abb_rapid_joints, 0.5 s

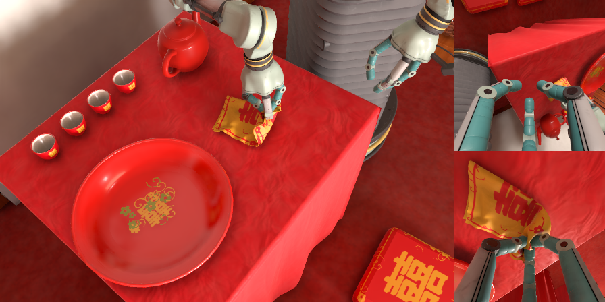R joints 96 62 -95 104 -116 99 131, 487 -338 76, 7 11 -99, 48 86 13, 3, tips 0 -11 142, 8 5 141, -8 5 141. L joints 94 14 -84 94 -110 85 28, 500 -90 143, 7 -42 -90, 88 -40 25, 30, tips 0 23 147, 20 -12 146, -20 -12 147. Torso joints 190. Camera 1092 -439 831, -55 -1 -83, 10 99 -7
T_ROB_R: MoveAbsJ [95.9,62.1,-94.8,103.9,-115.8,98.7,130.6], vmax, fine, tool0;
T_ROB_R: g_MoveTo 3.1;
T_ROB_R: Set_thumb [0.0,-10.5,142.2];
T_ROB_R: Set_index [8.1,4.6,141.4];
T_ROB_R: Set_middle [-7.5,4.7,141.0];
T_ROB_L: MoveAbsJ [93.8,14.3,-83.6,93.6,-110.0,84.9,28.1], vmax, fine, tool0;
T_ROB_L: g_MoveTo 30.0;
T_ROB_L: Set_thumb [0.0,22.7,146.5];
T_ROB_L: Set_index [20.0,-11.9,146.4];
T_ROB_L: Set_middle [-19.9,-11.6,146.6];
Set_torso [189.6];

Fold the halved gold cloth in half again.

T_ROB_R: MoveAbsJ [91.2,75.6,-90.9,106.8,-108.4,88.8,123.5], vmax, fine, tool0;
T_ROB_R: g_MoveTo 15.3;
T_ROB_R: Set_thumb [0.0,8.6,129.6];
T_ROB_R: Set_index [-16.8,-9.4,121.1];
T_ROB_R: Set_middle [16.4,-9.0,121.5];
T_ROB_L: MoveAbsJ [93.8,14.3,-83.6,93.5,-110.0,84.9,28.1], vmax, fine, tool0;
T_ROB_L: g_MoveTo 30.3;
T_ROB_L: Set_thumb [0.0,22.9,146.4];
T_ROB_L: Set_index [19.8,-11.8,146.4];
T_ROB_L: Set_middle [-19.8,-11.6,146.6];
